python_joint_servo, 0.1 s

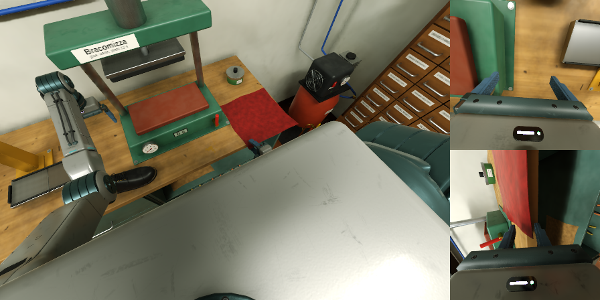R joints -34 18 110 -6 -10 -67, 398 -330 870, 91 3 -42, -42 -2 -91, 40. L joints 45 0 62 0 -107 0, 724 240 1002, 0 0 -100, 0 100 0, 110. Torso joints 905. Camera 109 -30 1596, 40 -21 -89, -46 -89 0
right.servo_j([-0.599, 0.321, 1.915, -0.111, -0.176, -1.166])
right.gripper.move(0.040)
left.servo_j([0.778, -0.001, 1.084, -0.002, -1.862, 0.001])
left.gripper.move(0.110)
torso.move(0.905)

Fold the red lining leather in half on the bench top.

right.servo_j([-0.579, 0.318, 1.905, -0.060, -0.185, -1.218])
left.servo_j([0.776, 0.000, 1.090, -0.001, -1.865, 0.000])
